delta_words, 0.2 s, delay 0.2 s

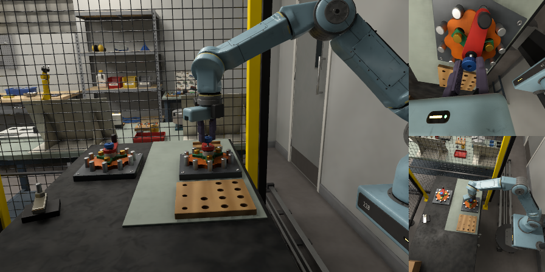R 12 225 806, 0 100 0, 81 0 58, 25. Base. Camera 318, -1 27 96, 100 3 0

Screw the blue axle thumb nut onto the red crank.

R right 1 down 1 away 1 close 25 B500500500
